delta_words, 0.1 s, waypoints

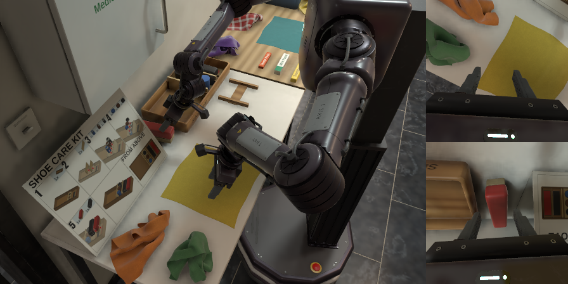R -164 930 938, -48 87 14, -28 0 -96, 60. L 0 887 633, -34 94 0, 2 0 100, 59. Base. Camera 1781, 0 74 67, 100 0 0

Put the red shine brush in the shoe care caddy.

R left 4 down 8 away 1 tipright 1 open 3 L away 1 B500500500
